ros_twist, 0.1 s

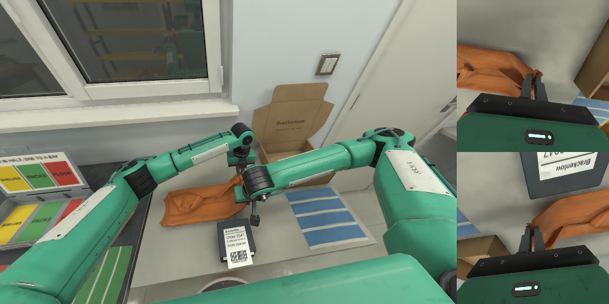R 426 -131 104, 27 -1 -96, 1 100 -1, 7. L 557 -131 106, -7 -1 -100, -1 -100 1, 7. Base. Camera 137 -14 647, 72 -11 -69, -15 -99 0

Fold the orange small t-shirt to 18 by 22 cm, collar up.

right_twist: {linear: {x: 0.004, y: 0.083, z: 0.074}, angular: {x: 0.00, y: 0.00, z: 0.00}}
right_gripper: {position: 0.007}
left_twist: {linear: {x: 0.000, y: 0.086, z: 0.078}, angular: {x: 0.00, y: 0.00, z: 0.00}}
left_gripper: {position: 0.008}
cmd_vel: {linear: {x: 0.000, y: 0.000}, angular: {z: 0.00}}
